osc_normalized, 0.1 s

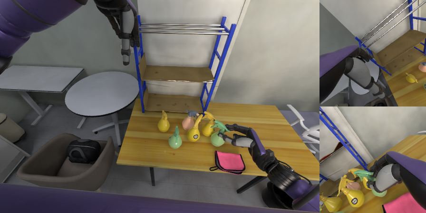R 647 -362 880, 52 77 -38, 83 -56 0, 26, tips 27 53 217, 42 103 220, 11 107 219, -17 71 109, -37 70 98. L 741 189 1345, 0 0 -100, -100 0 0, 168, tips 26 18 216, 37 -182 218, 7 -183 219, -22 -184 213, -49 -181 180. Camera 122 6 1596, 71 6 -70, 8 -100 0

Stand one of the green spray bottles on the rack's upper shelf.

[-0.001, -0.001, 0.008, 0.000, 0.000, 0.000, 0.87, 0.000, 0.000, 0.000, 0.000, 0.000, 0.000, 0.000, 0.000, 0.000, -0.003, 0.001, -0.010, -0.003, 0.003, -0.009, 0.000, 0.000, 0.000, 0.000, 0.000, 0.000, -1.00, 0.000, 0.000, 0.000, 0.000, 0.000, 0.000, 0.000, 0.000, 0.000, 0.000, 0.000, 0.000, 0.000, 0.000, 0.000]
